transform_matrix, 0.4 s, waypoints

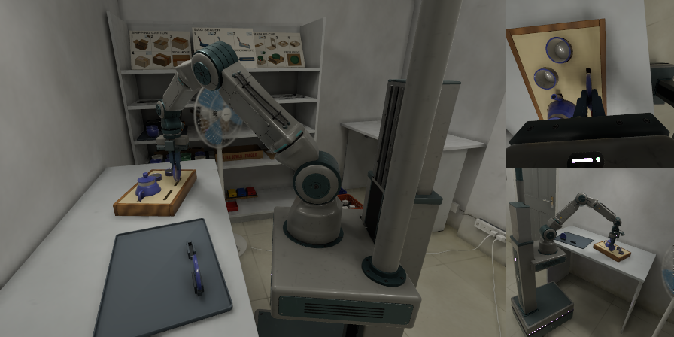R 556 -287 887, 0 0 -100, -100 -5 0, 7. Base. Camera 164 628 1244, 9 -93 -36, -100 -9 -1
matrix: 0.054 -0.999 0.002 0.556 -0.999 -0.054 0.003 -0.287 -0.003 -0.003 -1.000 0.887; gripper: 0.007
base: 0.000 0.000 0.000

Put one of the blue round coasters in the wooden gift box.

matrix: 0.054 -0.999 0.002 0.557 -0.999 -0.054 0.003 -0.287 -0.003 -0.002 -1.000 0.861; gripper: 0.000
